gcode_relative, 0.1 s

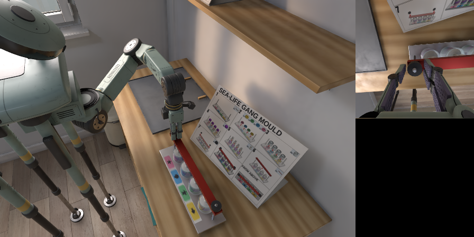R 536 -183 144, 0 0 -100, -9 -100 0, 43. Base. Camera 308 -754 853, 27 64 -72, 92 -40 -1

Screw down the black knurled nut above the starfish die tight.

G91 G1 X0.0 Y0.0 Z0.0 A0.0 B0.0 C12.1 S42.7
